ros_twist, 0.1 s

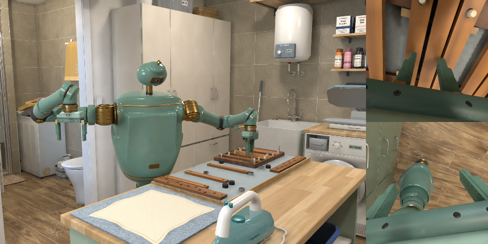R 267 -420 212, 0 0 -100, -50 -87 0, 110. L 231 553 53, 0 -1 -100, -47 88 -1, 38. Base. Camera 1829 -498 497, -92 37 -14, 37 93 0

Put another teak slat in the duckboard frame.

right_twist: {linear: {x: 0.000, y: 0.000, z: 0.000}, angular: {x: 0.00, y: 0.00, z: 0.00}}
right_gripper: {position: 0.110}
left_twist: {linear: {x: 0.133, y: -0.204, z: 0.042}, angular: {x: 0.00, y: 0.00, z: 0.00}}
left_gripper: {position: 0.038}
cmd_vel: {linear: {x: 0.000, y: 0.000}, angular: {z: 0.00}}
